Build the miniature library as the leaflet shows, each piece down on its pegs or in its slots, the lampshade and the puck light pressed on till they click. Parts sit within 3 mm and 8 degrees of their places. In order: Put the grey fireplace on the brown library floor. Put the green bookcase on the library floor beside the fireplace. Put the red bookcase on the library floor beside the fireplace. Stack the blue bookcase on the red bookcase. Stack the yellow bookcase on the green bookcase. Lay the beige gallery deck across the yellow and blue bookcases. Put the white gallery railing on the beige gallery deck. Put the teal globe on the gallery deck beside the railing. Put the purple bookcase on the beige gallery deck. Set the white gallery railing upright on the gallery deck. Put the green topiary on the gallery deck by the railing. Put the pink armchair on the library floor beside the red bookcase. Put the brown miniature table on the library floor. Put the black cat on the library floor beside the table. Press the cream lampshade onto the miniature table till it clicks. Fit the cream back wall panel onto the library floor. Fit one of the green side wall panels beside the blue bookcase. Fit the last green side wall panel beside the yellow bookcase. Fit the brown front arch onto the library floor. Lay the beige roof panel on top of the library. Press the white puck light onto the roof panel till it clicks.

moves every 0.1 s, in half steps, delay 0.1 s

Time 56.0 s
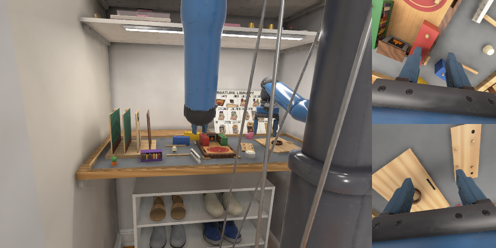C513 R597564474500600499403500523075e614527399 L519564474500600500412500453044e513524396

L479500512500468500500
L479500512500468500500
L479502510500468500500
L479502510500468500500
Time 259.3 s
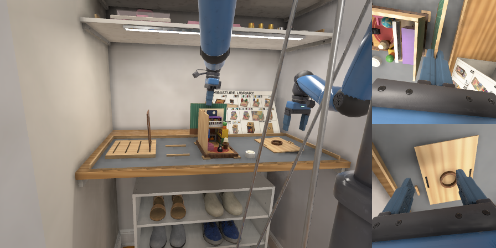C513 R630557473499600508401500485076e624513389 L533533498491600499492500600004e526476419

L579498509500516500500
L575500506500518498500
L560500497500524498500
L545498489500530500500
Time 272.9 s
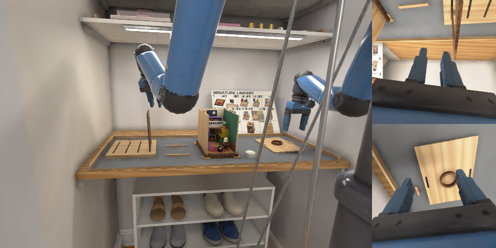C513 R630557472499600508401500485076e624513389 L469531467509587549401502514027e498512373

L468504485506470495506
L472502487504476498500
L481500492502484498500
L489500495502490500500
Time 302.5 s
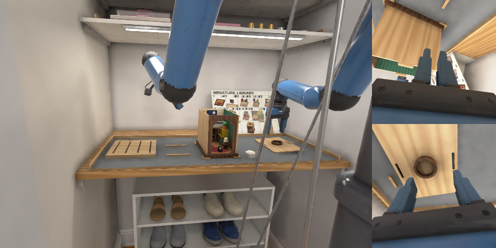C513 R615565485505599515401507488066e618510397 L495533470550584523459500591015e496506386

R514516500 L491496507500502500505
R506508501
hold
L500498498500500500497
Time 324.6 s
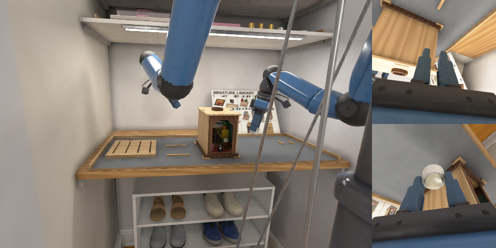C513 R577551455481597512447500415039e615517376 L493532472550584522460500592017e495504388

R490450537502512504500
R488450538502514504500
R484450536502514504500
R477452533502514502500
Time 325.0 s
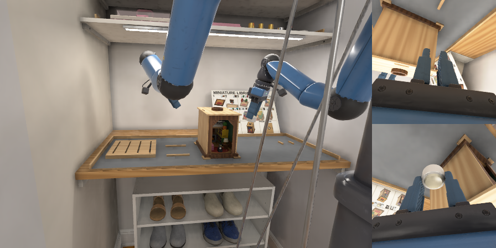C513 R574538464480597516438500422039e611513387 L493532472550584522460500592017e495504388

R471458527502512500500
R460464518500510500500
R449472510498510498500
R444478504498508496500
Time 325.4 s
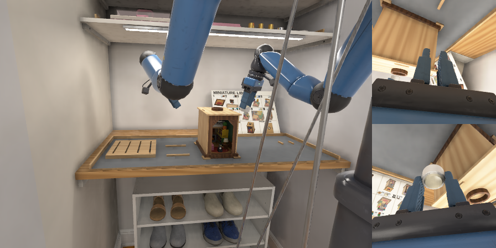C513 R568530469481596519432500427039e607511393 L493532472550584522460500592017e495504388

R444482502496506496500
R441488498496504496500
R439492495
R439496491496500496500
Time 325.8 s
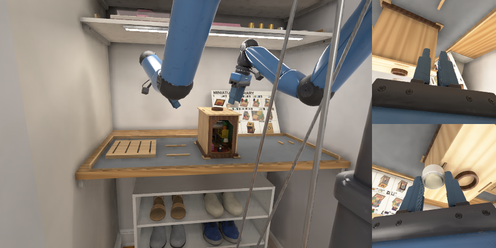C513 R555526470485597517428501430039e599506399 L493532472550584522460500592017e495504388

R441496490496500496500
R449496494498500498500
R457498495498500498500
R469500495498500498500
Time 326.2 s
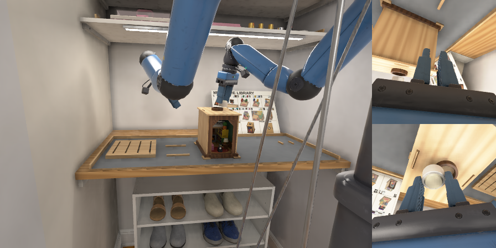C513 R542526468487598514428501431039e591503401 L493532472550584522460500592017e495504388

R481500496
hold
hold
hold
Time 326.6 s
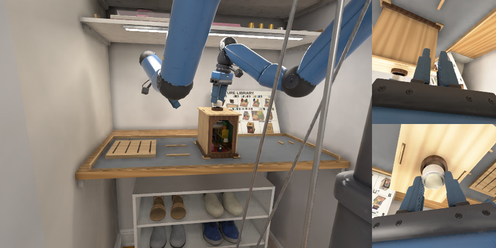C513 R537526467488598513428501431039e589501402 L493532472550584522460500592017e495504388

R500500500
hold
R500500498
R500502496498500498500
R497506494
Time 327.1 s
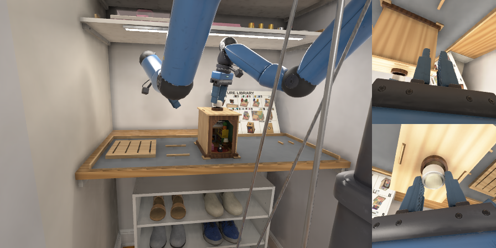C513 R537526467488598513428500431039e589501402 L493532472550584522460500592017e495504388

R498508496
R500506498
R500502498
hold
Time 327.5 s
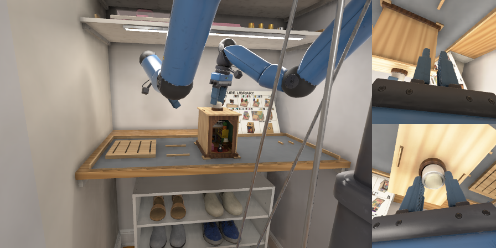C513 R537527467489599512428500431039e588501401 L493532472550584522460500592017e495504388

hold
R500500502
hold
hold
hold
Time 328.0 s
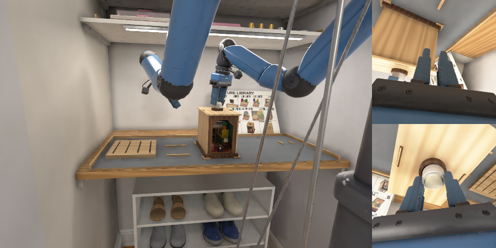C513 R537528467489599512428500431039e588501402 L493532472550584522460500592017e495504388

R500500500
R502502502
R502502502
R500504500
hold
R500504500
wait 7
R500502500
hold
R500504500
hold
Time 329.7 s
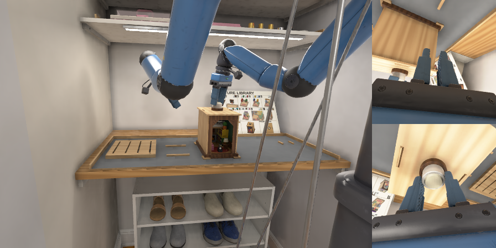C513 R537528467489599512428500431039e589501402 L493532472550584522460500592017e495504388

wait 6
R500502500
hold
hold
R500502502
hold
hold
hold
hold
R502504502
hold
R500502502
hold
hold
hold
hold
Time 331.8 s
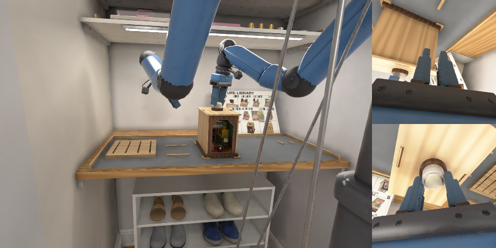C513 R537528467489599512428500431039e588501402 L493532471550584522460500592017e495504388

hold
hold
R500504502
hold
hold
hold
hold
R500508502
R500510500
R500512500
hold
R500514500
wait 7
R500514500498500498500
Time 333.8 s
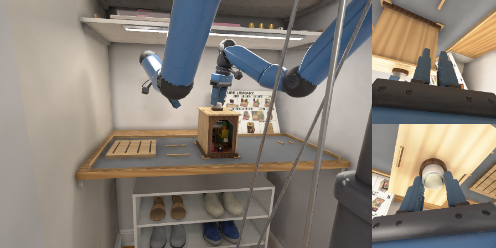C513 R537528467488598513428501431039e589501402 L493532471550584522460500592017e495504388

hold
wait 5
R500516500
R500518500
R500522500
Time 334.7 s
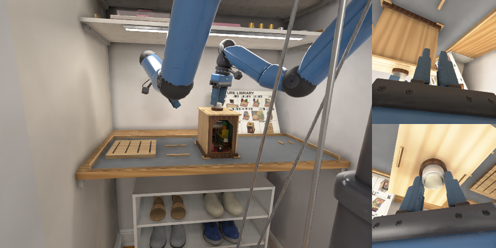C513 R537528467489599513428501431039e588501402 L493532471550584522460500592017e495504388

hold
R500520500
R500520500
R500522500
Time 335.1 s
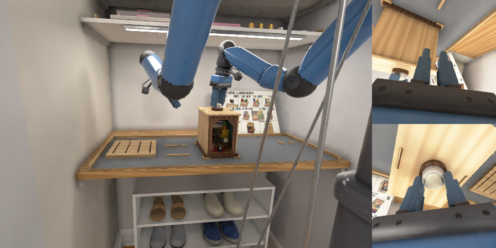C513 R537529467489599513428501431039e589501401 L493532471550584522460500592017e495504388

R502522500
R502522500
R500524500
hold
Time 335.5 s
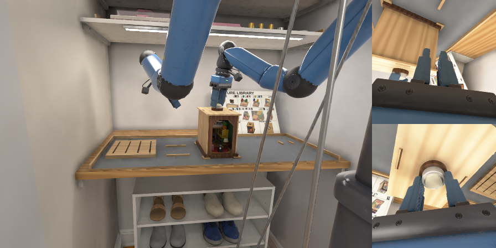C513 R537530467489599513428501431039e589501401 L493532471550584522460500592017e495504388

R500522500
hold
R502522500
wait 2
R502518498
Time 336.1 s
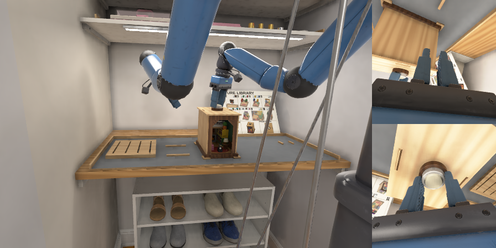C513 R537530467489599513428500431039e589502401 L493532471550584522460500592017e495504388

R502514498
R500512498
R500508498
R500506500
hold
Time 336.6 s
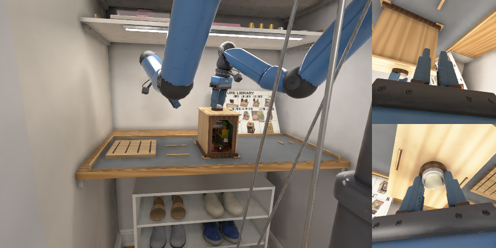C513 R537530467489599512428500431039e589502401 L493532471550584522460500592017e495504388

R500504500
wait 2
R500500500
R500498500
R500496500
R500494500
R500494498
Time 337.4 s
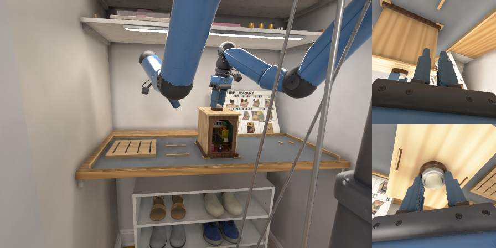C513 R537530467489599512428500431039e589501401 L493532472550584522460500592017e495504388

R500494498
hold
hold
hold
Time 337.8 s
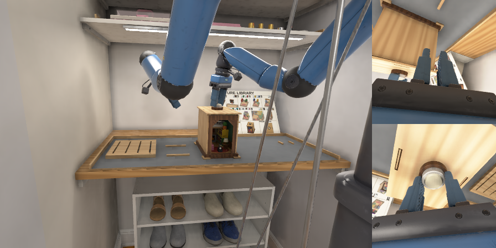C513 R537529467489599512428500431039e589501401 L493532472550584522460500592017e495504388

R500500500
R500502500
R500504500
R500504498
R500504498
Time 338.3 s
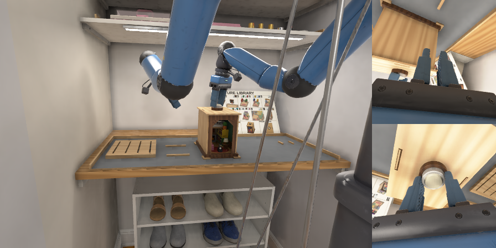C513 R537530467489599512428500431039e589501401 L493532472550584522460500592017e495504388

R500504500
R502504500498500500500
hold
hold
